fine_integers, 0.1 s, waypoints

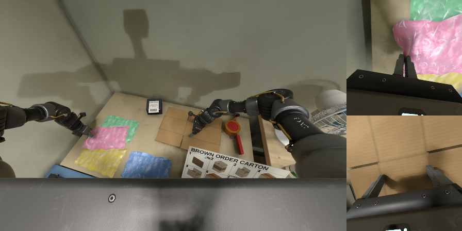R 517 -133 29, 9 33 -94, 96 -27 0, 110. L 451 574 49, 0 0 -100, -25 -97 0, 6. Base. Head 0 56. Camera 120 1 784, 56 0 -83, 0 -100 0
51666,-13345,2869,-23077,-17570,-4116,10973,45076,57392,4892,31156,-3910,-24,617,0,0,0,12,9772

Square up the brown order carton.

51584,-13343,2655,-23183,-17533,-4108,11000,45586,59806,3666,31153,-4016,3,3017,-3,2,-1,36,9781
